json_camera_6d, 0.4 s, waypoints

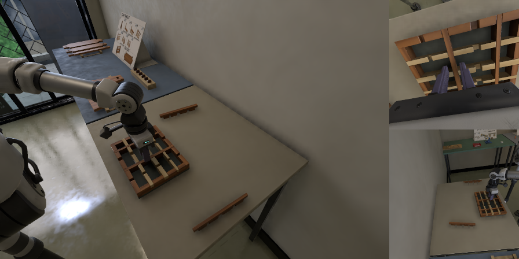R -168 85 633, 1 74 67, -59 -54 61, 25. Base. Camera 542, -1 -74 -67
{"arm": {"position": [-0.168, 0.085, 0.633], "rotation": [-0.809, 0.400, -0.431, -0.588, -0.536, 0.606], "gripper": 0.025}, "base": [0.000, 0.000, 0.000]}

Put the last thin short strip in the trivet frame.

{"arm": {"position": [-0.157, 0.085, 0.623], "rotation": [-0.809, 0.400, -0.430, -0.587, -0.536, 0.606], "gripper": 0.025}, "base": [0.000, 0.000, 0.000]}
